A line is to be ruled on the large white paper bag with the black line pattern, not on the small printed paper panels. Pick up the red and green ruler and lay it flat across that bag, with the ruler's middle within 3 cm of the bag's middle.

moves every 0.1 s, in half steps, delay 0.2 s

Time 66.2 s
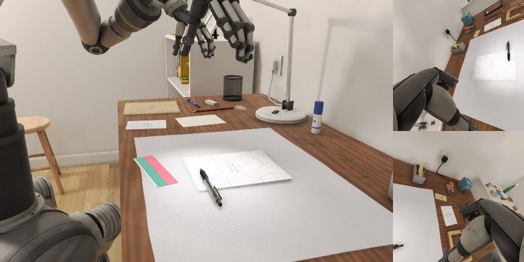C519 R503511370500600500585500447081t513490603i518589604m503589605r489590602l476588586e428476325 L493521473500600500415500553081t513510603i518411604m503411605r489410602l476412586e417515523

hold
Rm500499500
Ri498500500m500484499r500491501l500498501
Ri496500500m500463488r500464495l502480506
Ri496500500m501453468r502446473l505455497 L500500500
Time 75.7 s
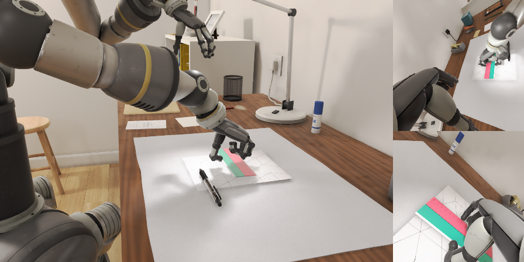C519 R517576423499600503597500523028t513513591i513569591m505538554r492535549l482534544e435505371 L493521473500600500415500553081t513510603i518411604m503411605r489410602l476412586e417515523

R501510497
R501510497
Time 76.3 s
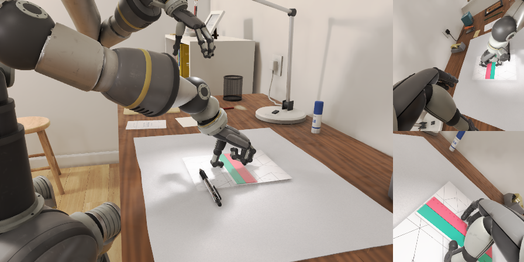C519 R517580422499600503597500523028t513513591i513569591m505538554r492535549l482534544e435506373 L493521473500600500415500553081t513510603i518411604m503411605r489410602l476412586e417515523

R500512500501500502500
R500500500500500500500
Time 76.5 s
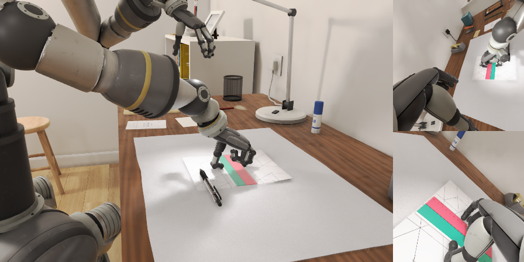C519 R517581422499600503597500523028t513513591i513569591m505538554r492535549l482534544e435506374 L493521473500600500415500553081t513510603i518411604m503411605r489410602l476412586e417515523

hold
hold
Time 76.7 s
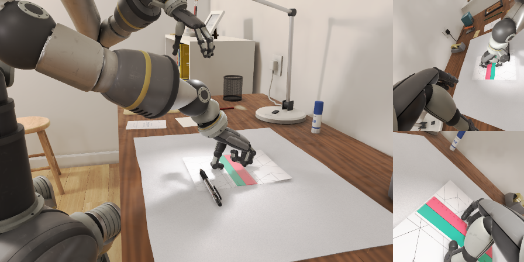C519 R517581422499600504597500523028t513513590i513569591m505538554r492535549l482534544e435506375 L493521473500600500415500553081t513510603i518411604m503411605r489410602l476412586e417515523

hold
hold
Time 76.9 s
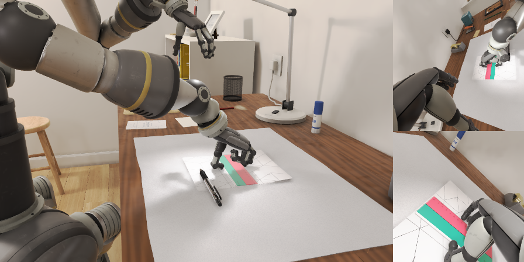C519 R517581422500600503597500523028t513513590i513569591m505538554r492535549l482534544e435506374 L493521473500600500415500553081t513510603i518411604m503411605r489410602l476412586e417515523

hold
R497498499501500502500
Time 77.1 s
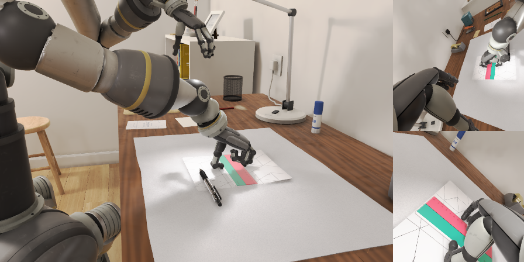C519 R517581422500600503597499523028t513513590i513569591m505538554r492535549l482534544e435506374 L493521473500600500415500553081t513510603i518411604m503411605r489410602l476412586e417515523

Rt500500502i501498502m500499503r500500502l500500501
R500496500t501495504i500502504m500499506r500498503l500499503
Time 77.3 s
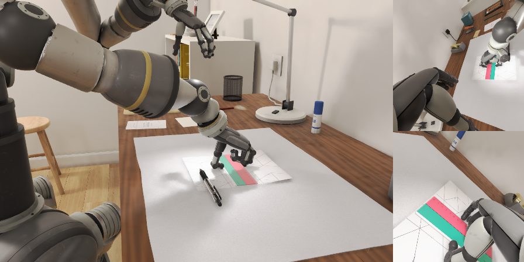C519 R517581422500600503597500523028t513513590i513569591m505538554r492535549l482534544e435506374 L493521473500600500415500553081t513510603i518411604m503411605r489410602l476412586e417515523

R502494499t501492504i500505504m500499507r500500504
R500494500t499492503i499506503m500500505r500500503l501498503
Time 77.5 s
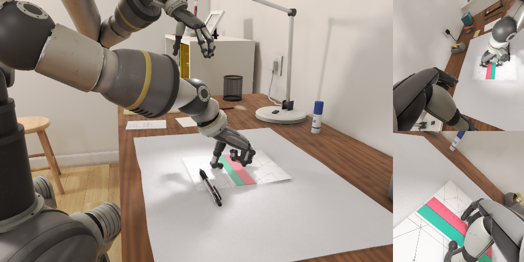C519 R517580422499600504597500523028t513512591i513568592m505537555r492535549l482534545e435506374 L493521473500600500415500553081t513510603i518411604m503411605r489410602l476412586e417515523

R500490500i499505502m500500503r500500503l501499503
R500480500
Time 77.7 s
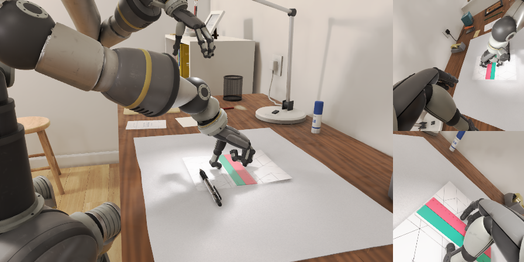C519 R517580422499600504597500523034t514508594i513571595m505536560r492534552l482533547e435506374 L493521473500600500415500553081t513510603i518411604m503411605r489410602l476412586e417515523

R499468498t499500500i501500500m500500501
R493454498i501499500r500500501
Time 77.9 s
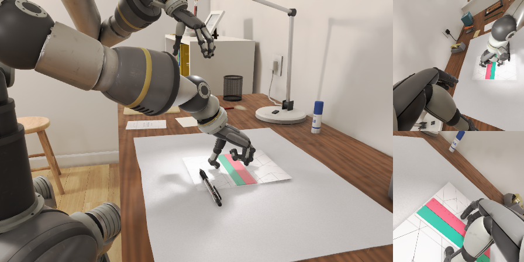C519 R517578422499600504597500523038t513505595i512574596m505537562r492534554l482532549e435506373 L493521473500600500415500553081t513510603i518411604m503411605r489410602l476412586e417515523

R486442497r500500501l500500501
R475430494
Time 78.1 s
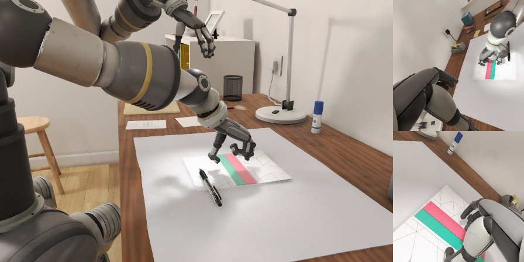C519 R517574422499600504597500523038t512505595i513574596m505536562r492534554l482532549e435505370 L493521473500600500415500553081t513510603i518411604m503411605r489410602l476412586e417515523

R465428491
R461436491501500502500
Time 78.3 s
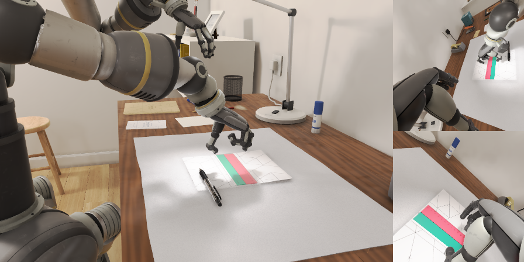C519 R515568421499600504597500523038t512505595i513574596m505537562r492534555l482532550e436503365 L493521473500600500415500553081t513510603i518411604m503411605r489410602l476412586e417515523

R463450492
R470466494
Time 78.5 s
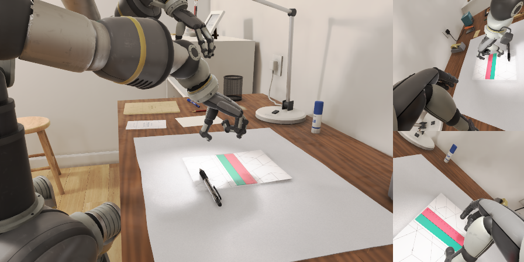C519 R511560420499600504597500523038t512505595i513574596m505537562r492534555l482532550e435501358 L493521473500600500415500553081t513510603i518411604m503411605r489410602l476412586e417515523

R479478495e493500481
R489490498
